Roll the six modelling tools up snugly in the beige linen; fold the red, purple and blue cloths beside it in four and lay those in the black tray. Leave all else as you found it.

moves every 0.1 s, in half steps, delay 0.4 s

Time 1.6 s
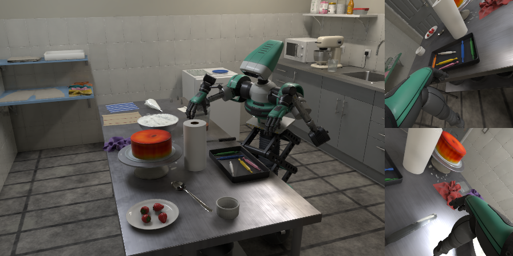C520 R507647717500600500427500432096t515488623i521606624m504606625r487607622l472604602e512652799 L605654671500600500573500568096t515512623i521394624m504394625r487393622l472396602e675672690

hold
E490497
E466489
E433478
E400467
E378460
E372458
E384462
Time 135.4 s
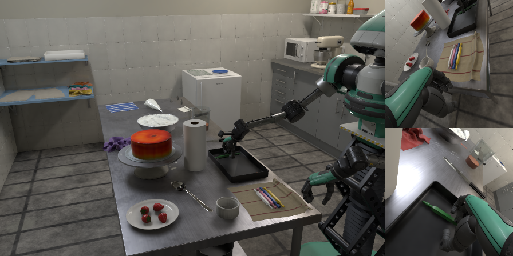C520 R545684653500600500465500594024t516520606i516575607m506544574r490540565l479539559e629628669 L610663512499600499581500442030t515476624i521431625m504431625r487430622l473428609e711626499

hold
hold
hold
hold
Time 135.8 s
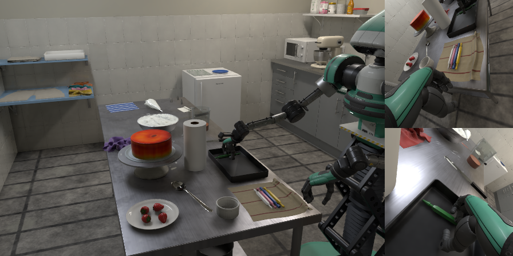C520 R545686653500600500464500593024t516519606i516574608m506544574r490540566l479539559e630628669 L610663512499600499581500442030t515476624i521431625m504431625r487430622l473428609e711626499

R502502501
hold
R499502502
R499502502
R500504500
hold
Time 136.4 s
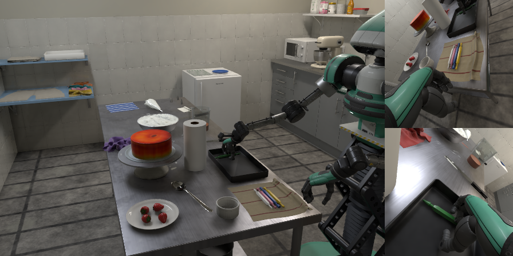C520 R545687653500600500464500593025t516519606i516574607m506544574r490540566l479539560e630629669 L610663512499600499581500442030t515476624i521431625m504431625r487430622l473428609e711626499

hold
Rt500503500i500497500
Rt500504500i500495500
hold
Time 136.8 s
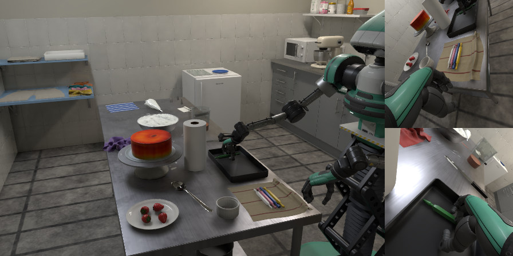C520 R545687653500600500464500593025t516519606i516574607m506544574r490540566l479539560e630628669 L610663512499600499581500442030t515476624i521431625m504431625r487430622l473428609e711626499

Ri500496501
Ri500496501
Rt501503500i501496501
Rt501503500i501496500
Rt501504500i501496500
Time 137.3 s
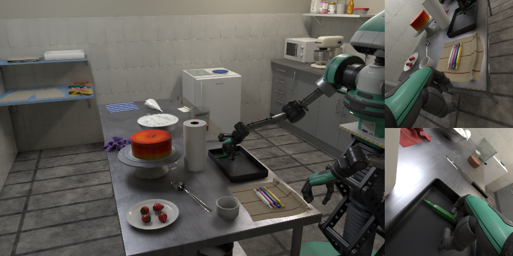C520 R545687653500600500464500593019t516523606i517570607m506544574r490540566l479539560e630628669 L610663512499600499581500442030t515476624i521431625m504431625r487430622l473428609e711626499

Rt500503500i500496500
Rt500503500i500496501
Rt500503500i500496501
Rt500503500i500496501
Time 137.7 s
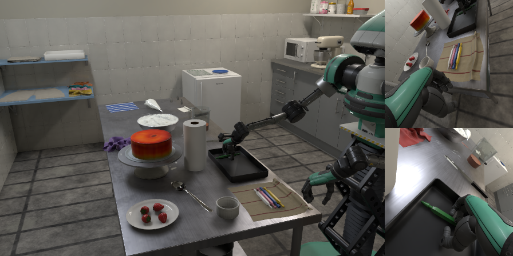C520 R545687653500600500464500593013t517526606i518565607m506544574r490540566l479539560e630629669 L610663512499600499581500442030t515476624i521431625m504431625r487430622l473428609e711626499

Rt500504500i500496500
Rt500504500i500495500
Rt500500499i500499499
Rt501502498i501497498m500500497r500500498l500500498
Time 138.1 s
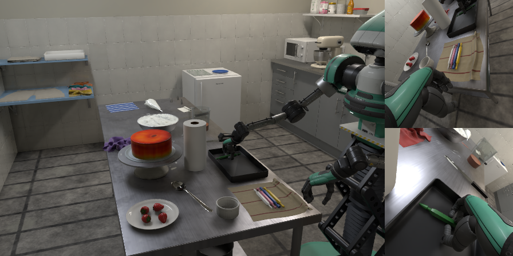C520 R545687653500600500464500593007t517530606i518560608m506544574r490540566l479539560e630628669 L610663512499600499581500442030t515476624i521431625m504431625r487430622l473428609e711626499

R500502500r500500497l501500497
Rt501503499m500500497
Rm500500497r500500497l501501497
Rt500502499m500500497r500500497
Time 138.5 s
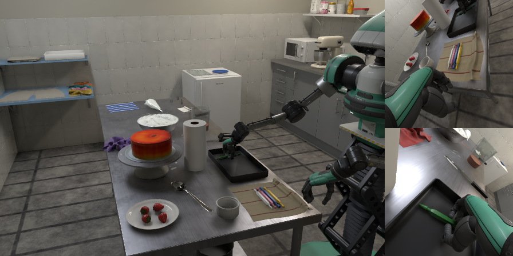C520 R545687653500600500464500593005t517531606i518559607m506544574r490540566l479539559e630629669 L610663512499600499581500442030t515476624i521431625m504431625r487430622l473428609e711626499

Rm500500497l500500498
Ri500496499m500500497r500500497l500500498
hold
Rm500500497r500501498l500501498
